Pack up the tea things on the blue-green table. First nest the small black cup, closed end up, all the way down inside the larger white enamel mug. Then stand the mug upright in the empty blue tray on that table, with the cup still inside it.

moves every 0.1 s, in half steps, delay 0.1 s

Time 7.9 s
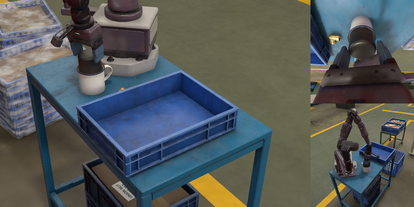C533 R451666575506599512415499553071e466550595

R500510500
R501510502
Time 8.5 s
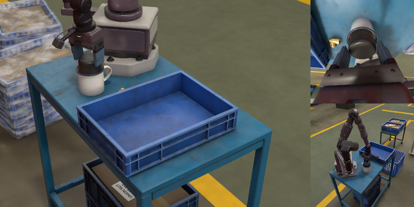C533 R451670575504600506415500553071e464551593

R500510500
R500512500
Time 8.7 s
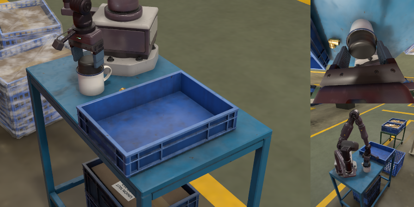C533 R451671575504600506415500553071e464552592

R500512500
R499510498
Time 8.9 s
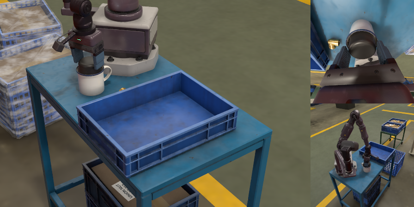C533 R451672575504600506415500553071e463553591

R499510498
R500510500
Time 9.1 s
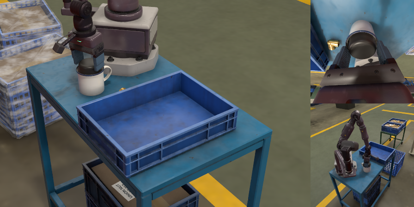C533 R451673575504600506415500553071e462553590

R500510500500500500523
R500506500
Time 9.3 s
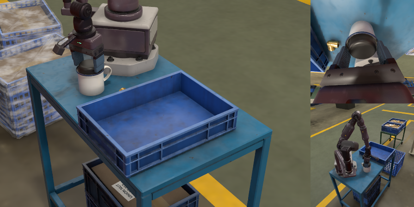C533 R451675575504600506415500553071e462554589

hold
R500500500
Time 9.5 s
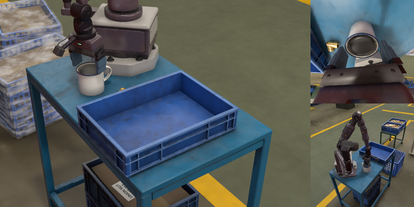C533 R451675575504600507415500553094e461555588

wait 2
R505500504
R508502507
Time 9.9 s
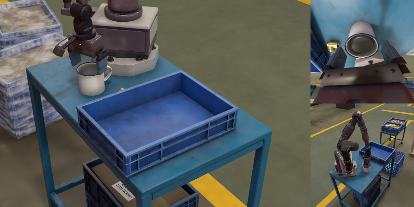C533 R451675575504600506415500553094e461555588

R505510504
R501518502
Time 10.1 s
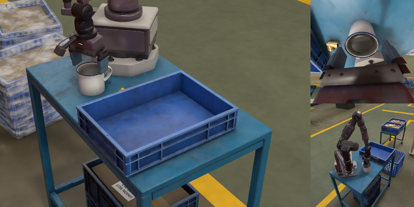C533 R452676575504600506415500553094e461555588

R500524500
R501526502
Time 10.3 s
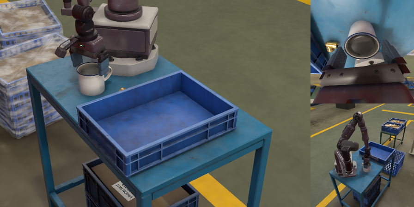C533 R452678575504600506415500553094e460556586

R500522500
R500518500
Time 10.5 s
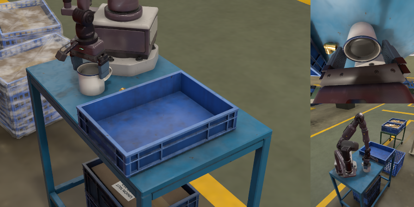C533 R452681576504600507415500553094e457559583

R500512500
R500506500
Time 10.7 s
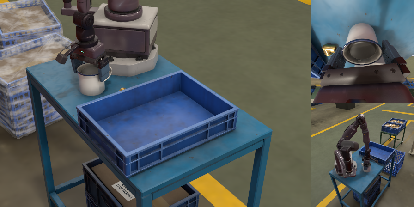C533 R452683576504600507415500553094e457560582

hold
hold
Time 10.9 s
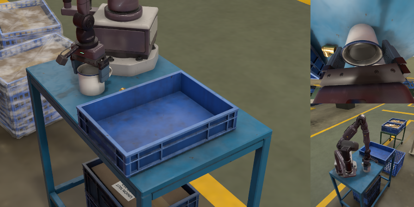C533 R452683576504600507415500553094e456560581

R500500500500500500460
R500500500500500500460
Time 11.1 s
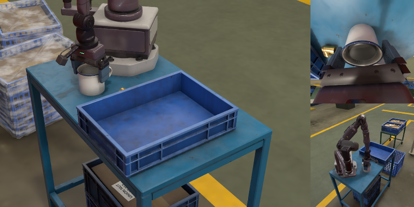C533 R452683576504600507415500553094e456561581

R500500500500500500490
R500500500500500500490
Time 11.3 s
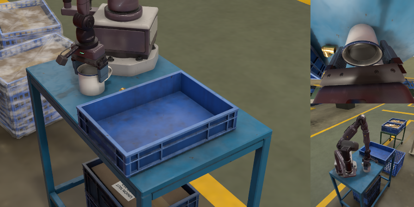C533 R452683576504600506415500553085e456561581

R500500500500500500490
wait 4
R500478497
R502452493
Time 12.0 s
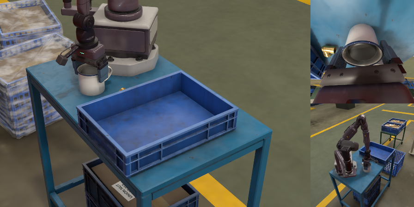C533 R452683576504600507415500553085e456561581

R507430477
R514418459
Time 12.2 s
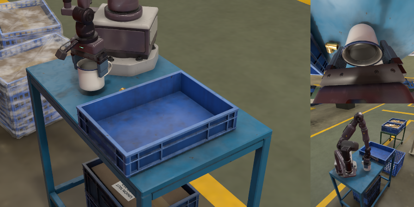C533 R452676574504600506415500553085e460557585

R522424440
R532438427
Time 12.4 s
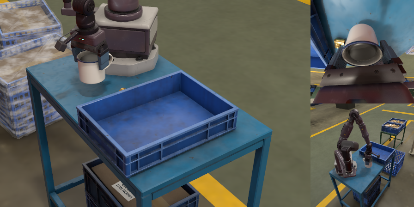C533 R454667569504600506415500553085e467551592

R540456418
R545470415
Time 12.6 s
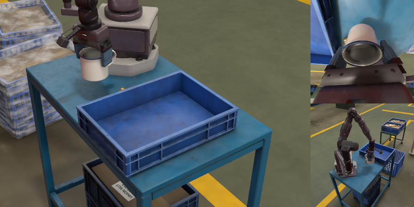C533 R459660558504600507415500553085e473550594

R552480414
R561488415
